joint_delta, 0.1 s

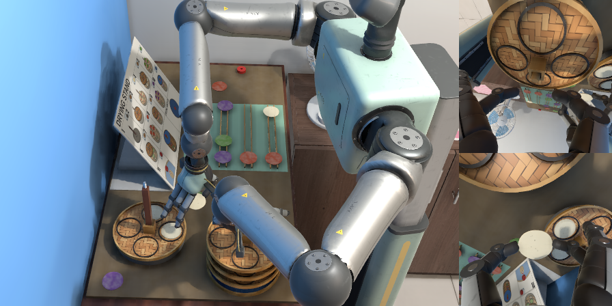R joints 97 12 -112 104 -71 0 147, 453 -31 125, 2 -5 -100, 83 56 -1, 51, tips 0 -35 132, 23 82 143, 0 34 134, -23 91 139. L joints 95 53 -107 128 -56 16 -27, 346 104 185, -26 -45 -86, 95 -26 -15, 49, tips 0 35 130, 23 -103 129, 0 -32 132, -23 -103 129. Torso joints 847. Camera 559 983 1332, -13 -69 -71, -99 16 2

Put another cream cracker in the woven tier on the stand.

R482420509349490533498485t500503499i500500500m500494498r500501500 L500500500500500500500501t500500500i500500500m500500500r500500500
